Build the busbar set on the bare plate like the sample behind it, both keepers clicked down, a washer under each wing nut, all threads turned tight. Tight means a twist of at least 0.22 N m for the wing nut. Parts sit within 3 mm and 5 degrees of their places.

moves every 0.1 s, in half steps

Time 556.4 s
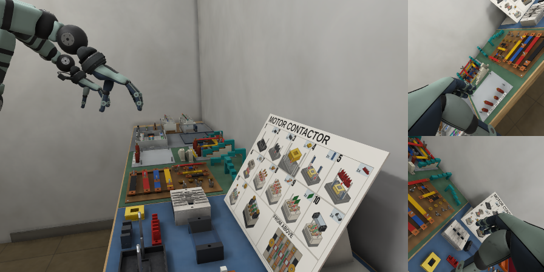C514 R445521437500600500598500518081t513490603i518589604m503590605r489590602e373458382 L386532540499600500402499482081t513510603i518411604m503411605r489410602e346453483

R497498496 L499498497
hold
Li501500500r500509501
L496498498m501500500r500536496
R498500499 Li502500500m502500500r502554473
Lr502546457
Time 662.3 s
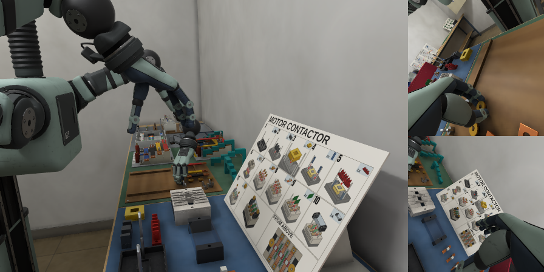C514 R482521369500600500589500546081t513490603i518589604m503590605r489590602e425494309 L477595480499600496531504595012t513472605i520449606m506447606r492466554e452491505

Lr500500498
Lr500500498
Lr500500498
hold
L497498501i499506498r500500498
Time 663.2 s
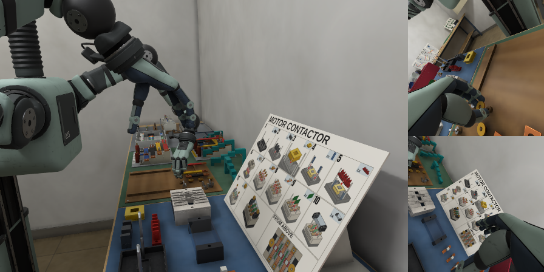C514 R482522369500600500589500546081t513490603i518589604m503590605r489590602e425494309 L476588481499600496529504596011t513472605i520449605m504447606r492466549e448485507

L449462580500484500500
L443480592499482502500
L441492596499482502500m500509496r500499499
L441496596500482500500
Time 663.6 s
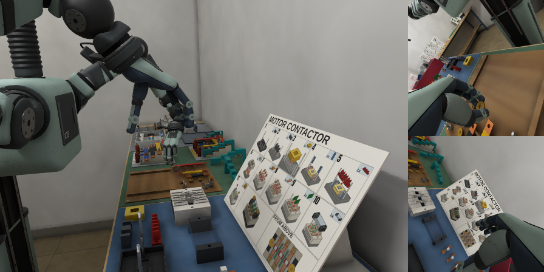C514 R482521369500600500589500546081t513490603i518589604m503590605r489590602e425494309 L465583500499600496517504599011t513472605i520449605m504447606r492465547e438478516

L441496596500482500500
L441496596500484500500
L441496596500484500500
L439494595502482501500
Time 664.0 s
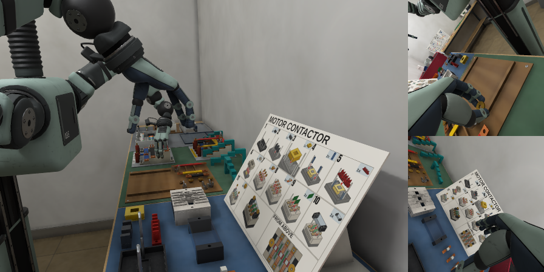C514 R482521369500600500589500546081t513490603i518589604m503590605r489590602e425494309 L453582520500600495504504600011t513472605i520449605m504447605r492465547e429478527

L440494593501482503500
L442496594499482502500
L442496594500484500500
L442496590500484500500
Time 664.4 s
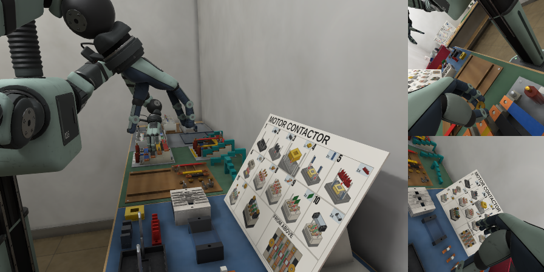C514 R482521369500600500589500546081t513490603i518589604m503590605r489590602e425494309 L441581540501600495490505599011t513472605i520449605m504447605r492465547e417480536

L446500581502484501500
L457506568502488501500
L471514548502492501500
L480522528500494500500t500486495i498507498r500499500
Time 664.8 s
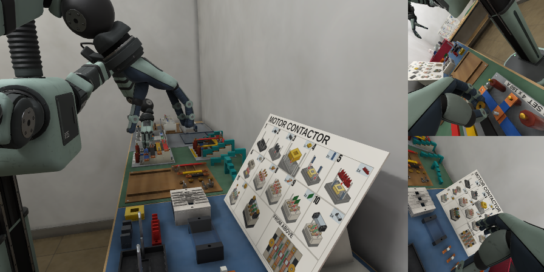C514 R482521369500600500589500546081t513490603i518589604m503590605r489590602e425494309 L432583555501600496481505598011t513472605i520449605m504447605r492465547e408485544

L490518513
hold
hold
hold
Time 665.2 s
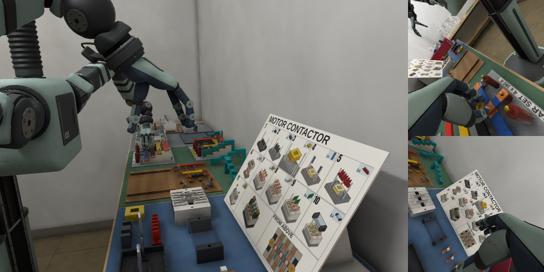C514 R482521369500600500589500546081t513490603i518589604m503590605r489590602e425494309 L431585557501600495480505598011t513472605i519450605m504447605r492464547e407488545

hold
L498498499
L499498497
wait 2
L496504498497500501500
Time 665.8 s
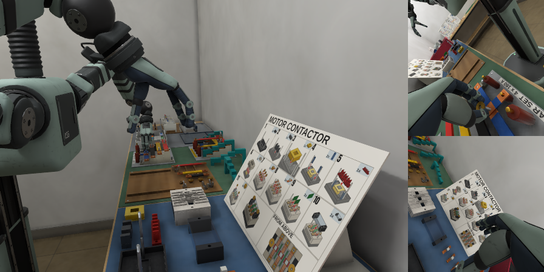C514 R482521369500600500589500546081t513490603i518589604m503590605r489590602e425494309 L431585557501600495480505598011t513472605i519450605m504447605r492464547e408487545

L496510500495500502500
L496508500
hold
hold
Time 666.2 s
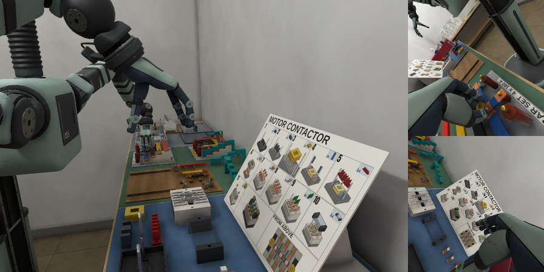C514 R482521369500600500589500546081t513490603i518589604m503590605r489590602e425494309 L431587557500600493480507598011t513472605i519450605m504447605r492464547e407490546

hold
hold
L498500499501500503500
L498502499t499486495
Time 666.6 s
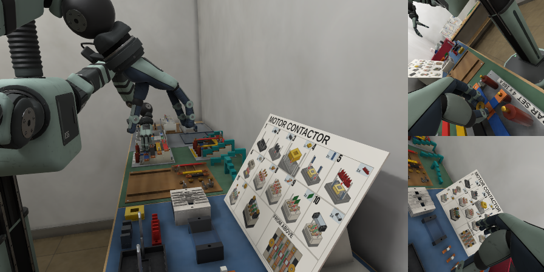C514 R482521369500600500589500546081t513490603i518589604m503590605r489590602e425494309 L431587557499600493480506598011t513472605i519450605m504447605r492464547e407490546

hold
L498500499
L498502499
hold
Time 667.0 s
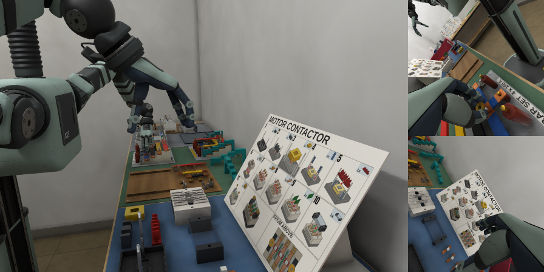C514 R482521369500600500589500546081t513490603i518589604m503590605r489590602e425494309 L431587557499600493480506598011t511472604i519450605m504447605r492464547e407490546

hold
hold
Lt502485496
hold
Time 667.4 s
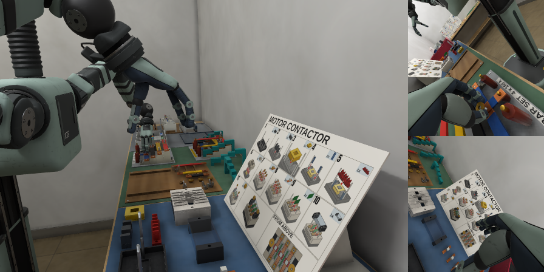C514 R482521369500600500589500546081t513490603i518589604m503590605r489590602e425494309 L431587557499600493480506598011t511473605i519450605m504447605r492464547e407490546

hold
hold
hold
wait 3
L497500496
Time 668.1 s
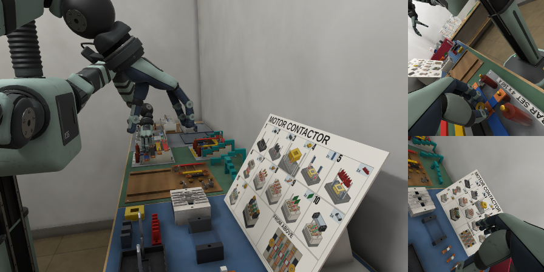C514 R482521369500600500589500546081t513490603i518589604m503590605r489590602e425494309 L431587557499600493480506598011t511472605i519450605m504447605r492464547e407490546

hold
L498504499
L498508499
L498510499
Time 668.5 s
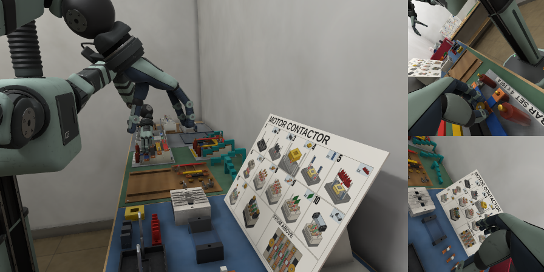C514 R482521369500600500589500546081t513490603i518589604m503590605r489590602e425494309 L431589557499600493480506598011t511473605i519450605m504447605r492464547e408491547

L498508499
L498510499
L499510497
L498498499t502483494
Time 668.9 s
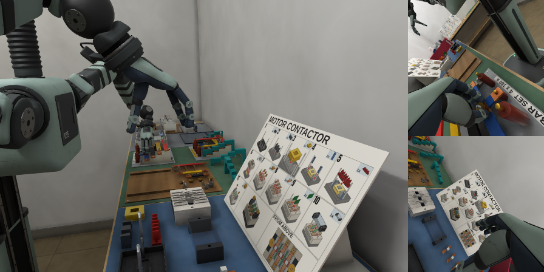C514 R482521369500600500589500546081t513490603i518589604m503590605r489590602e425494309 L431590556499600494480506598011t511473605i519451605m504447605r492464547e408492547

Li499506498
Lt503483494
hold
hold
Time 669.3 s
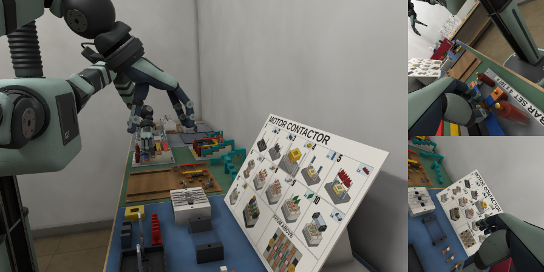C514 R482521369500600500589500546081t513490603i518589604m503590605r489590602e425494309 L431590557499600493480506598011t513472605i519450605m504447605r492464547e408492547

hold
Lt500489496i499505498m500506498
Lt500497500i500501500m500501500
Lt500501500i500499500m500499500
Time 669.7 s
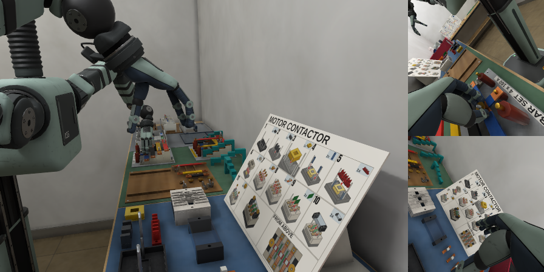C514 R482521369500600500589500546081t513490603i518589604m503590605r489590602e425494309 L431590557499600493480506598013t512473605i519449605m504447606r492464547e408492547

hold
Lt500500499i500499500m500499500
Lt500501500i500499500m500499500
Lt500503500i500496500m500496500
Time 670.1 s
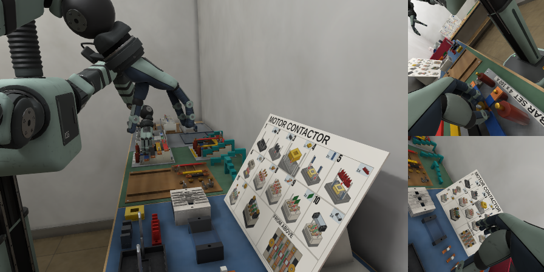C514 R482521369500600500589500546081t513490603i518589604m503590605r489590602e425494309 L431590557499600493480506598016t512475605i520448606m504445606r492464547e408492547

Lt500506500i500494500m500495500r500501503
Li500495500r500502505
Lt500504499i500498500m501499500r500502506
Lt500500499m501501500r500502505
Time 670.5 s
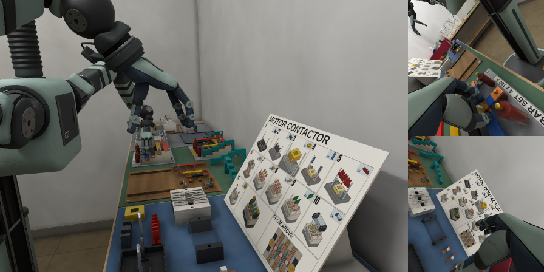C514 R482521369500600500589500546081t513490603i518589604m503590605r489590602e425494309 L431590557499600493480506598026t512480605i520443605m505441606r492466552e408492547

Lt500499500m501502500r500501504
L499492497
L501470494r500500502
L510452485
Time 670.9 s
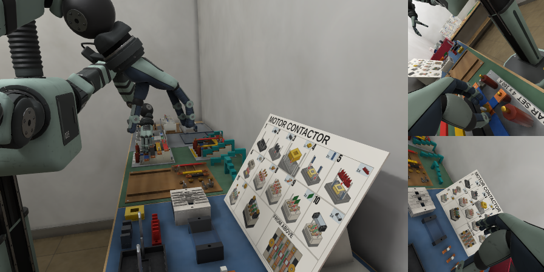C514 R482521369500600500589500546081t513490603i518589604m503590605r489590602e425494309 L431586556499600493480506598024t512479605i520443605m506443606r492467555e408490546

L531448462
L553458439501500498500
L567474423
L570490418
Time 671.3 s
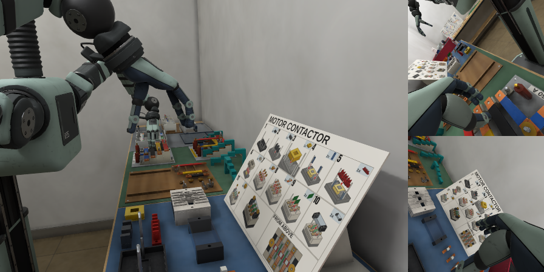C514 R482521369500600500589500546081t513490603i518589604m503590605r489590602e425494309 L443579543499600494480506598023t512479605i520443605m506443606r492466556e413481539

L571500416500498500500
L572502419501498498500
L570502418
L570502418
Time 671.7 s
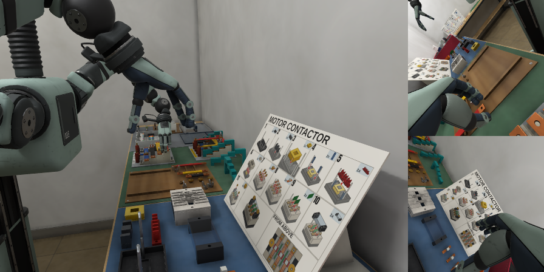C514 R482521369500600500589500546081t513490603i518589604m503590605r489590602e425494309 L458580525499600495479505598023t512479605i520443605m506443606r492466556e422478532

L570502418
L571502421501500498500
L569504420
L569504420
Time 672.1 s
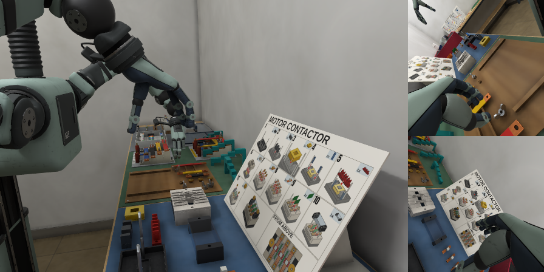C514 R482521369500600500589500546081t513490603i518589604m503590605r489590602e425494309 L474581508499600495480504598023t512479605i520443605m506443606r492466556e431479525

L567504423
L564510426499500497500
L554518437
L539526454
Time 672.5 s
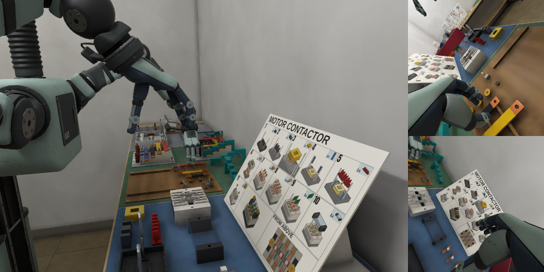C514 R482522369500600500589500546081t513490603i518589604m503590605r489590602e425494309 L487584493500600495480504598023t512479605i520443605m506443606r492466556e440483518

L522530473501500498500
L509528486
L502514496
hold
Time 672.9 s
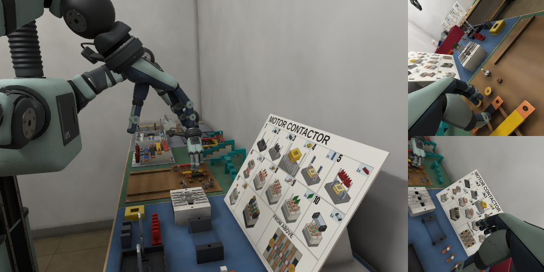C514 R482521369500600500589500546081t513490603i518589604m503590605r489590602e425494309 L489589491501600496480504598023t512479605i520443605m506443606r492466556e444488516

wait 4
L496500503
hold
hold
hold
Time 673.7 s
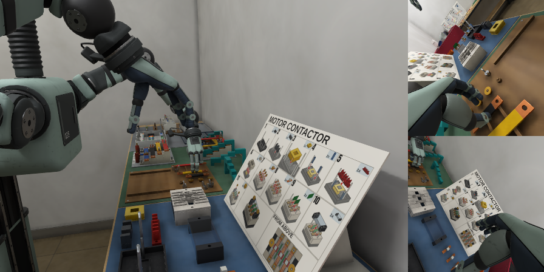C514 R482521369500600500589500546081t513490603i518589604m503590605r489590602e425494309 L489589491501600496480504598023t512479605i520443605m506443606r492466556e444488517

L499514502
L499528502
L499528502
L497522501
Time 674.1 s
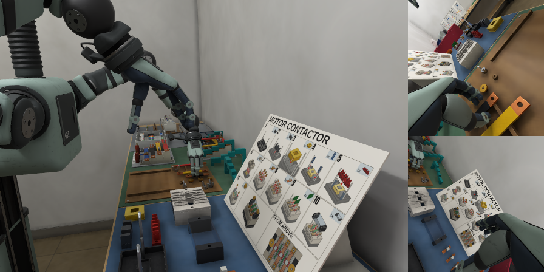C514 R482521369500600500589500546081t513490603i518589604m503590605r489590602e425494309 L489593491501600496480504598023t512479605i520443605m506443606r492466556e446491517

L497512501
L497504501
hold
hold
Lt500497500i500502500m500503500
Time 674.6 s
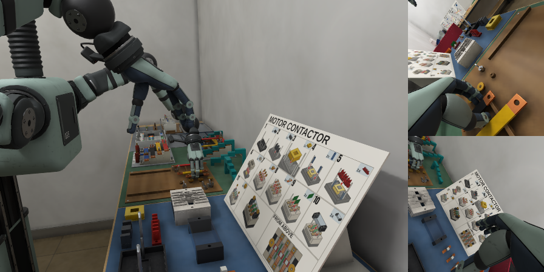C514 R482521369500600500589500546081t513490603i518589604m503590605r489590602e425494309 L489595491501600496480504598023t512479605i520443605m506443606r492466556e446492517

Lt500494500i500505500m500506500
Li500505500
Lt500494500i500506500m500506500
Li500506500
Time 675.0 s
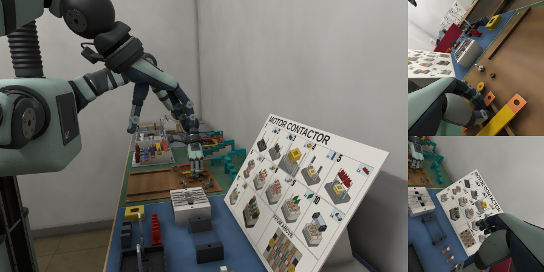C514 R482521369500600500589500546081t513490603i518589604m503590605r489590602e425494309 L489595491501600496480504598014t512474605i520448606m506448606r492466556e446492517

Lt500498499i500501499m500502499
Lt501492498i500503499m499504498r500500499
Lt501486495i499504498m499506497r500500498
L497496501t502483495i499507498m499507497r500500497
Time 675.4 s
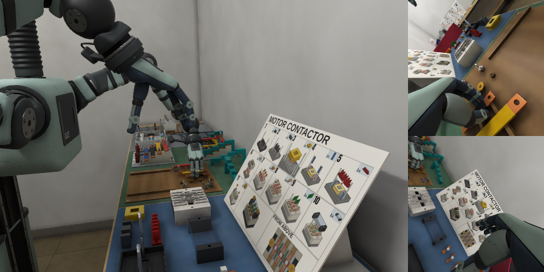C514 R482521369500600500589500546081t513490603i518589604m503590605r489590602e425494309 L489595491501600496480504598012t513473605i520449606m505449606r492466554e446492517

L497476501
L492452507t501485495i499508497m500508496r500500498
L476436526r500500498
L459432549r500500498e450448527
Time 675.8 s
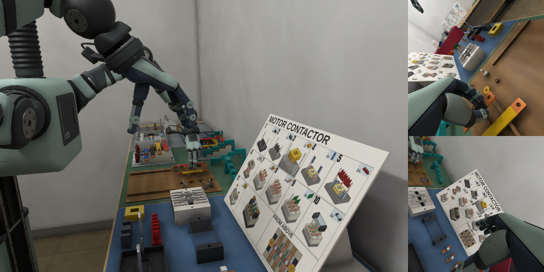C514 R482522369500600500589500546081t513490603i518589604m503590605r489590602e425494309 L486585495501600496480504598011t513473605i520449605m506449605r492466552e442486518

L445446569
L435464580i499507498r500500498
L433480585
L432488587
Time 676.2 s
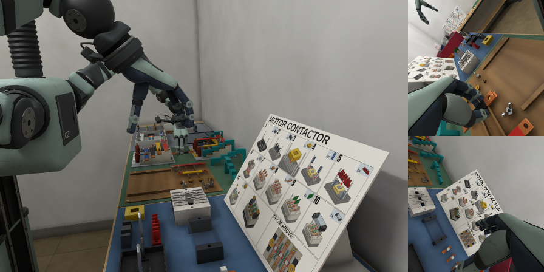C514 R482521369500600500589500546081t513490603i518589604m503590605r489590602e425494309 L473578512501600496479505598011t513473605i520449605m506449605r492466550e430478525

L433494585r500499498
L431496585
L430498586
L430496586500502500500
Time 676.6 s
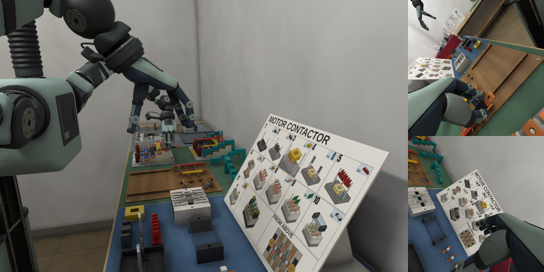C514 R482521369500600500589500546081t513490603i518589604m503590605r489590602e425494309 L459577530501600495479505598011t513473605i520449605m506449605r492465548e422478532

L431496585m499507497r500499499
L431496585
L430496586
L431496585
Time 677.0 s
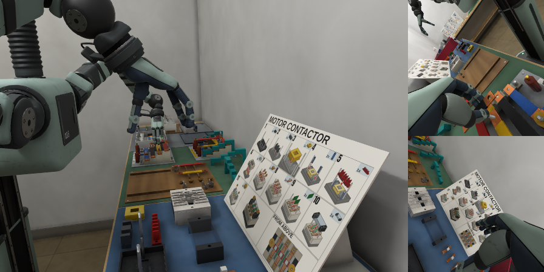C514 R482521369500600500589500546081t513490603i518589604m503590605r489590602e425494309 L445576549501600495480505598011t513473605i520449605m505449605r492464547e412481539

L431496585
L431496585501500503500
L432498583
L437502576
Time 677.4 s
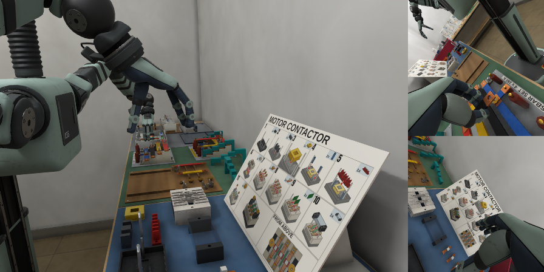C514 R482521369500600500589500546081t513490603i518589604m503590605r489590602e425494309 L431576567501600495480505598011t513473605i520449605m505449605r492464547e401488547

L444510566500502500500
L455520552
L471526533
L486526515
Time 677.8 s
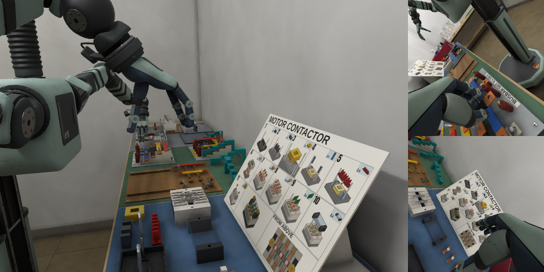C514 R482521369500600500589500546081t513490603i518589604m503590605r489590602e425494309 L423581577501600494481506598011t513473605i520449605m505449605r492464547e394499552

L494516504
L498504499
hold
hold
hold
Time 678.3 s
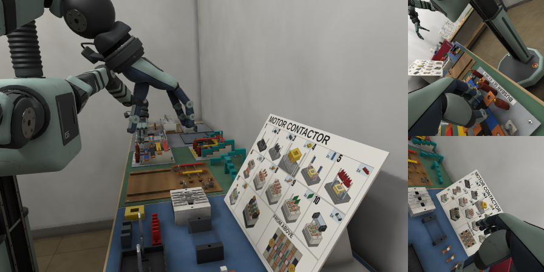C514 R482521369500600500589500546081t513490603i518589604m503590605r489590602e425494309 L423582578501600494481506598011t513473605i520449605m505449605r492464547e394501553

hold
L499498497
L500498496
hold
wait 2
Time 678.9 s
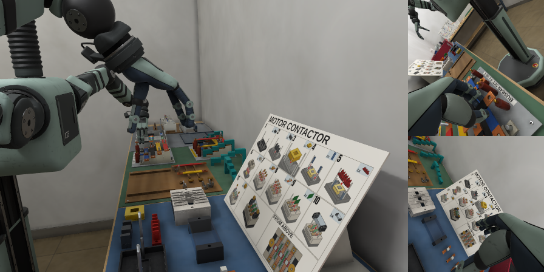C514 R482521369500600500589500546081t513490603i518589604m503590605r489590602e425494309 L423582577501600494481506598011t513473605i520449605m505449605r492464547e394500553

L499502497504500497500
L500506496505500494500i498508497r499499500
L500504496
hold
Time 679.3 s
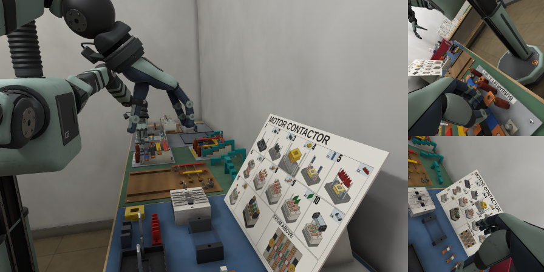C514 R482521369500600500589500546081t513490603i518589604m503590605r489590602e425494309 L423583577503600497481504598011t513473605i520449605m505449605r491464547e395499552

hold
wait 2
L498500499503502499500
L498502499
L499504497
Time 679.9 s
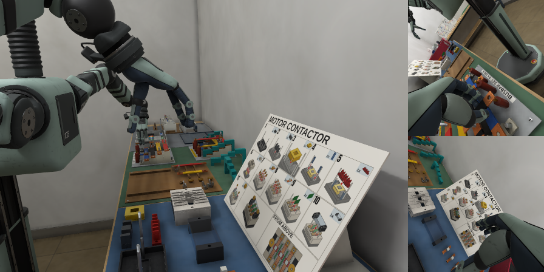C514 R482521369500600500589500546081t513490603i518589604m503590605r489590602e425494309 L423584577504600498482503598011t512473605i519449605m505449605r491464547e395499552

L499506497501500498500
L499506497
L496504498
L496502498
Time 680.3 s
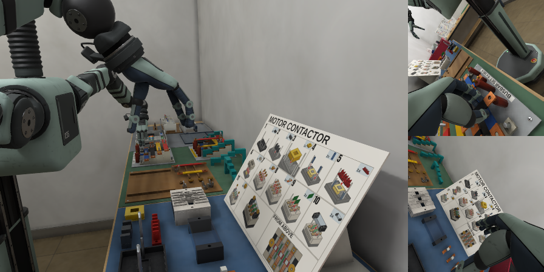C514 R482521369500600500589500546081t513490603i518589604m503590605r489590602e425494309 L423585577504600498482503598011t513473605i519449605m505449605r491464547e396500552

hold
hold
hold
L499500497
L499504497
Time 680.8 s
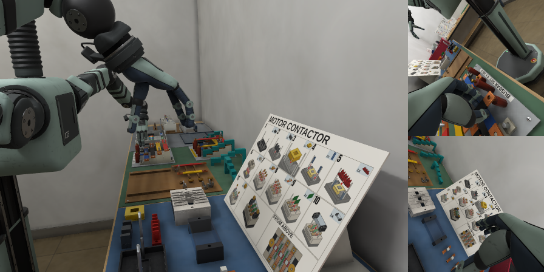C514 R482521369500600500589500546081t513490603i518589604m503590605r489590602e425494309 L423586577504600498482503598011t512473605i519449605m505449605r491464547e396500552

L498506499
L498508499
L499508497
L499506497
